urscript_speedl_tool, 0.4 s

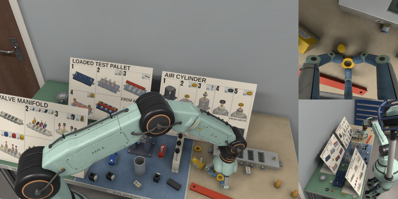R 295 981 594, -1 100 0, 88 0 -48, 26, tips 0 -22 132, 18 10 131, -18 10 132. Base. Camera 979, 0 67 74, 100 0 0

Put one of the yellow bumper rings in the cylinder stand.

speedl(in_tool([0.000, 0.000, -0.005, 0.00, 0.00, 0.00]), a=5)
rq_move(235)
set_thumb([0.000, 0.000, 0.000])
set_index([0.000, 0.000, 0.000])
set_middle([0.000, 0.000, 0.000])
set_base([0.000, 0.000, 0.000])
